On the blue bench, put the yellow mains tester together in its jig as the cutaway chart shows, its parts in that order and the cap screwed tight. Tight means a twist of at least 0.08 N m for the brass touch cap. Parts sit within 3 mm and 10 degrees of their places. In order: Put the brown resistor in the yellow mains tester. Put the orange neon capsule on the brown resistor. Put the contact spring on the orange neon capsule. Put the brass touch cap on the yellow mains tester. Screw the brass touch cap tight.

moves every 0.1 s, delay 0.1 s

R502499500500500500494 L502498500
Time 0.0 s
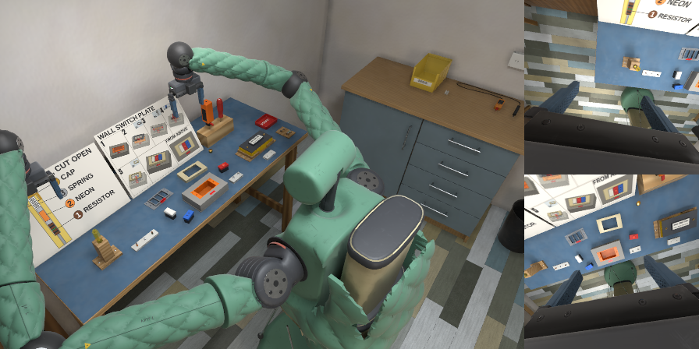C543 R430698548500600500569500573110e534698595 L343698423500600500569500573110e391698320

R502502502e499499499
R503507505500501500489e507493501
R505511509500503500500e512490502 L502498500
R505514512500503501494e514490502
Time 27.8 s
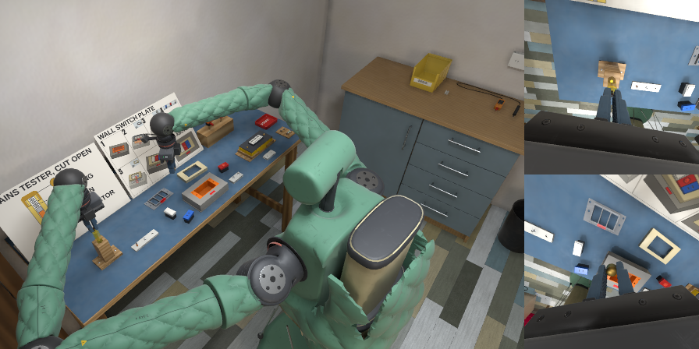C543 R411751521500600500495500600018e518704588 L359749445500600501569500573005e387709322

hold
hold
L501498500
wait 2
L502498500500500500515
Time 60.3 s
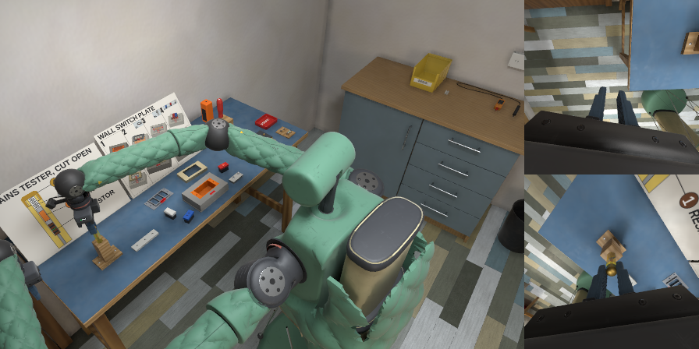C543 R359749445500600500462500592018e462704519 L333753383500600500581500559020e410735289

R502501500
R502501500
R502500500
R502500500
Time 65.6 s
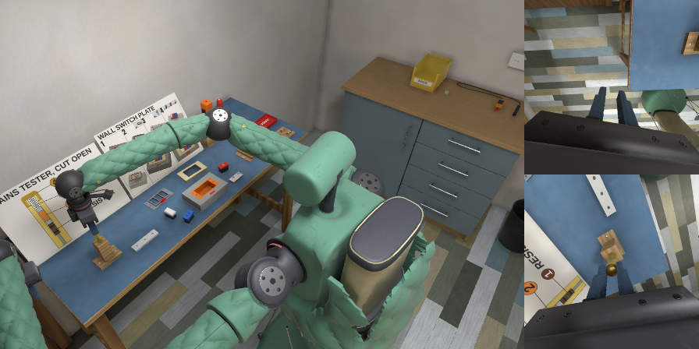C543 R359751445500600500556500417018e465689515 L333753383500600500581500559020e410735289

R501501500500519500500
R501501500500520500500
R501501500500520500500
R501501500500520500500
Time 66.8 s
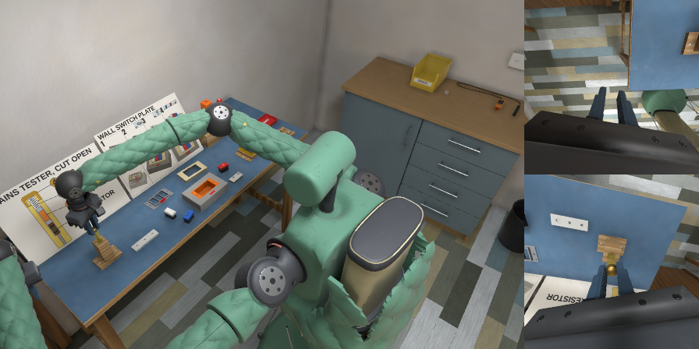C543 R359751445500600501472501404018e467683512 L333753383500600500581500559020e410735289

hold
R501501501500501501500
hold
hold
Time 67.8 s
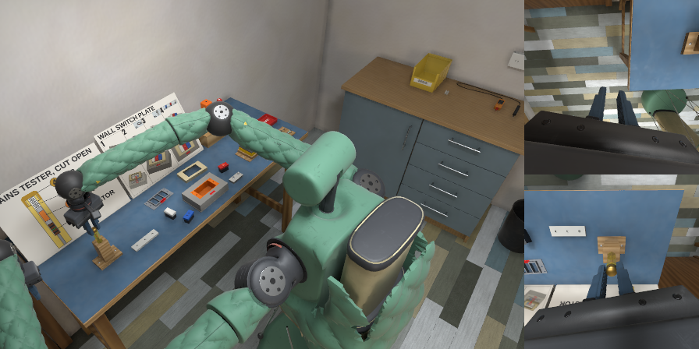C543 R359751445500600501455501411018e467682511 L333753383500600500581500559020e410735289

R502501500500530500500
R501501500500532500500
R501501500500532500500
R502501501500532501500
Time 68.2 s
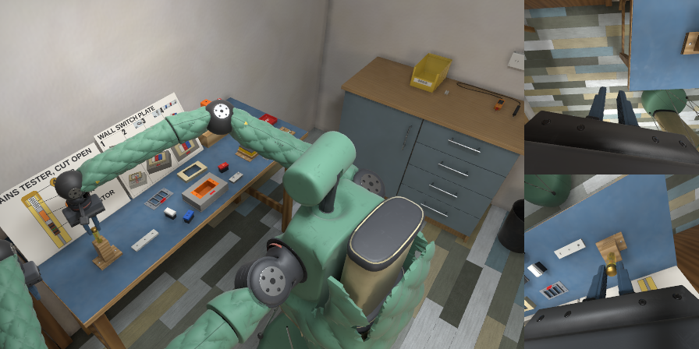C543 R359751445501600501421501439018e468679509 L333753383500600500581500559020e410735289

R502501501500531501500
R502501501500533500500
R501501500500532500500
R502501500500532500500
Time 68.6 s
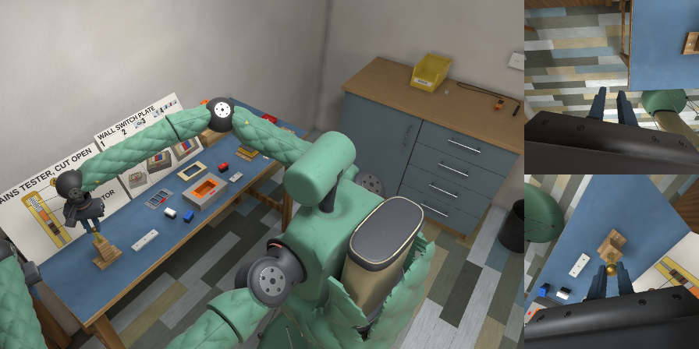C543 R359751445500600500402500482018e469675507 L333753383500600500581500559020e410735289

R502501500500532500500
R502501500500533500500e495504488
R502501500500532500500e494509492
R502501499500532500500e493511494
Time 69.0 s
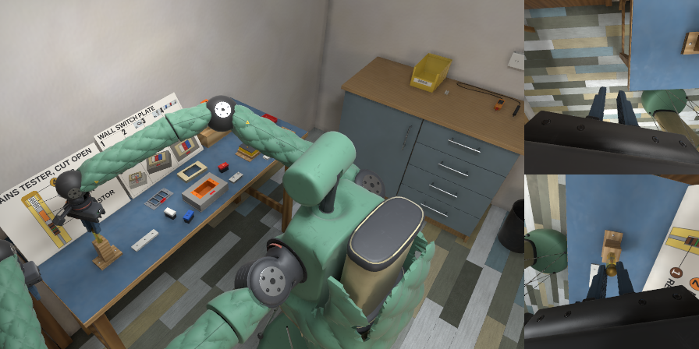C543 R359751445501600500405500530018e470671504 L333753383500600500581500559020e410735289

R502501499500529500500e493511494
R502501500500519500500
hold
hold
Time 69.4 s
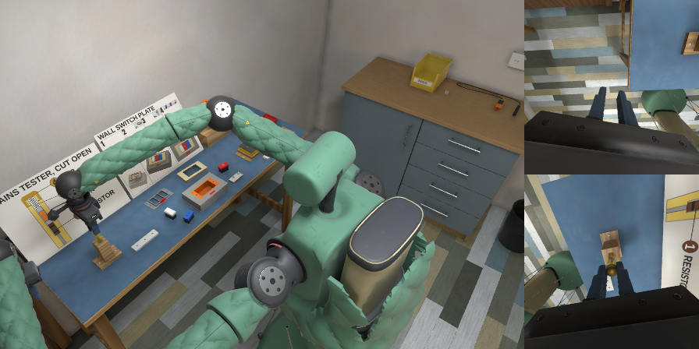C543 R359751445500600500420500560018e470671504 L333753383500600500581500559020e409735289

hold
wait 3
R501501500500509501500e493511495
R501500500500517501500
R502500500500512500500
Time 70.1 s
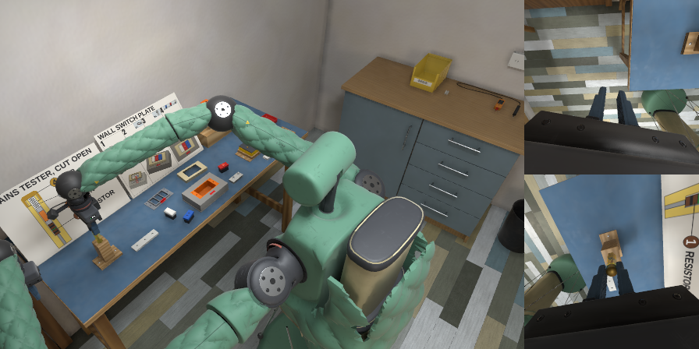C543 R359751445500600500426500567018e470671504 L333753383500600500581500559020e410735289

hold
hold
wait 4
R502500500500500500515
R502500500500500500513
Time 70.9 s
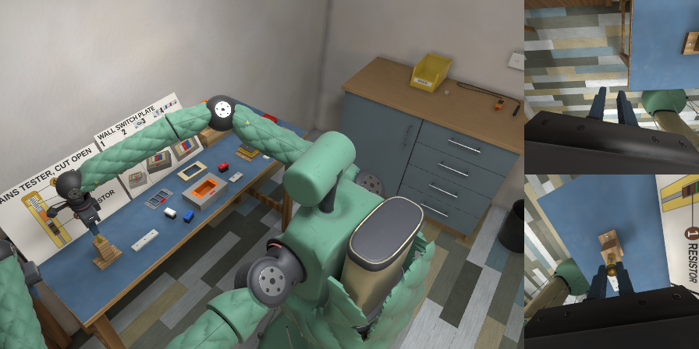C543 R359751445500600500431500572018e470670504 L333753383500600500581500559020e410735289

hold
hold
hold
hold
hold
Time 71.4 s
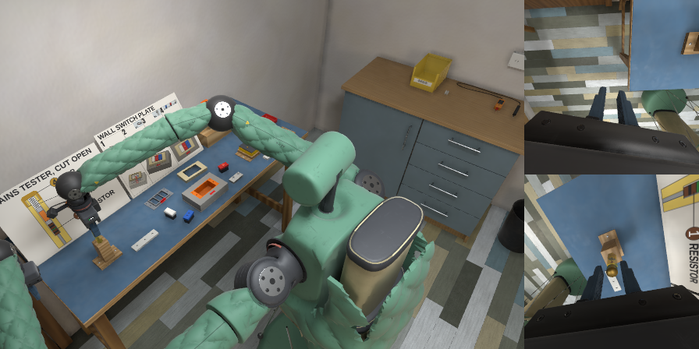C543 R359751445500600500431500572031e470671504 L333753383500600500581500559020e410735289

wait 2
R501498501500493500500
R502497501500483500500
R502497500500468500500
R502498500500456500500
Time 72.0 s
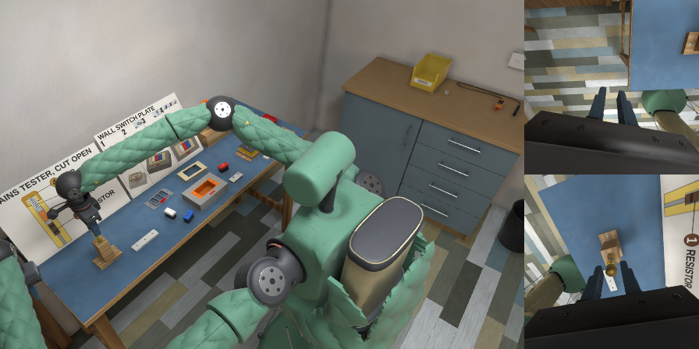C543 R359751445500600500422500563031e470672505 L333753383500600500581500559020e410735289

R501499500500451500500
R501499500500451500500
R502499500500450500500
R502498500500449500500
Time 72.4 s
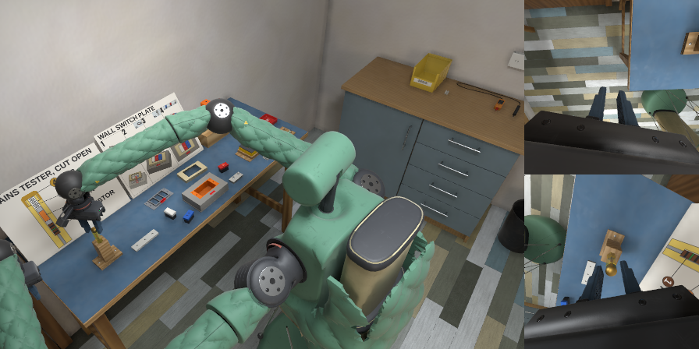C543 R359751445501600500400501497031e468678509 L333753383500600500581500559020e410735289

R502498500500450500500
R501498500500450501500
R501499500500449501500
R502499500500450500500
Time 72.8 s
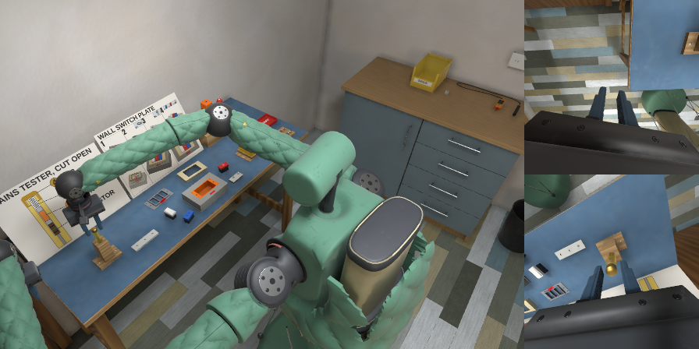C543 R359751445500600500431500428031e466684513 L333753383500600500581500559020e410735289

R502499500500450500500
R502499500500450500500
R502499500500449500500
R502498500500451500500
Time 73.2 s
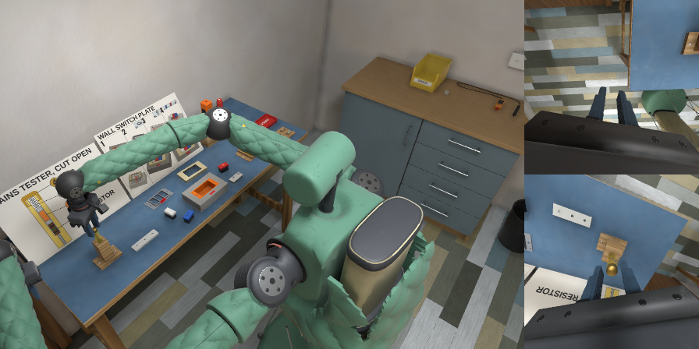C543 R359751445500600500500500400031e465690516 L333753383500600500581500559020e410735289

R501499500500449500500
R501498500500450501500
R502499500500450500500
R502498500501450500500
